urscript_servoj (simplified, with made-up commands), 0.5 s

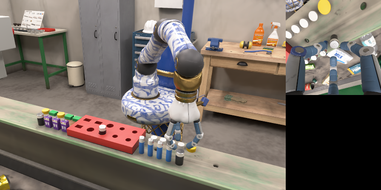R joints -52 46 -13 58 9 78 -2, 466 423 81, -1 0 -100, 72 69 -1, 36, tips 0 -26 147, 23 13 146, -22 13 146. Torso joints 496. Base. Camera 1004 664 492, -74 -54 -40, -59 80 2
servoj([-0.9150, 0.7962, -0.2263, 1.0059, 0.1658, 1.3622, -0.0410])
rq_move(190)
set_thumb([0.000, -0.026, 0.147])
set_index([0.023, 0.013, 0.146])
set_middle([-0.022, 0.013, 0.146])
set_torso([0.496])
set_base([0.000, 0.000, 0.0000])

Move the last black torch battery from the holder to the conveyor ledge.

servoj([-0.8195, 0.5986, -0.2834, 1.2780, 0.1637, 1.2972, -0.2231])
rq_move(188)
set_thumb([0.000, -0.027, 0.147])
set_index([0.023, 0.013, 0.147])
set_middle([-0.023, 0.014, 0.147])
set_base([0.000, 0.000, -0.0001])
